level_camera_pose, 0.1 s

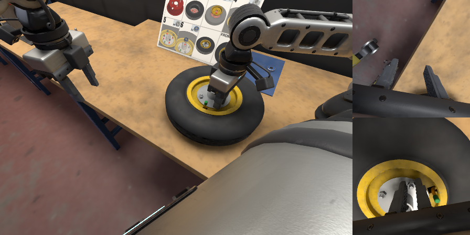R 131 331 296, 0 100 0, -66 0 -75, 17. L -234 263 283, 0 100 0, 30 0 95, 50. Base. Head -32 54. Camera 415, 0 81 59, 100 0 0
R533583324500600500434500425017 L441566321500600500530500595050 B500500500 E500500

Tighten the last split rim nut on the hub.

R533583324500600500431500428000
